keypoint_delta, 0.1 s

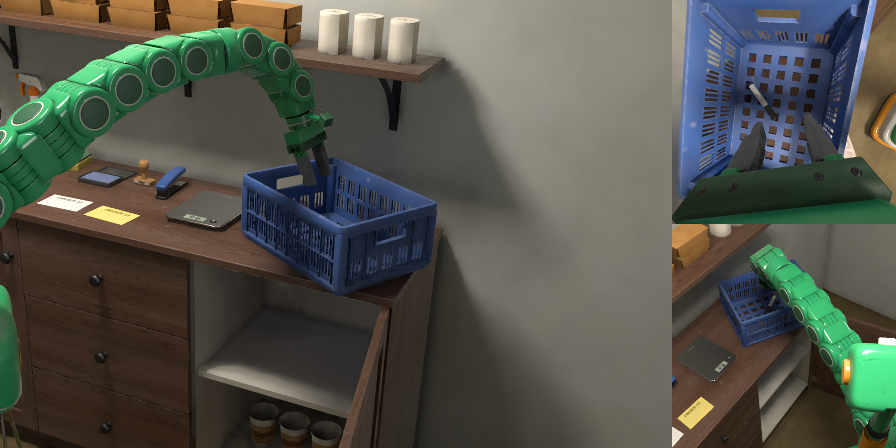R -6 610 1731, 34 94 -9, -53 11 -84, 53. Camera 1621, 2 39 92, 100 -6 0

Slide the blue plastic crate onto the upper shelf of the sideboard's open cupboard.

R487487482483509497468506507
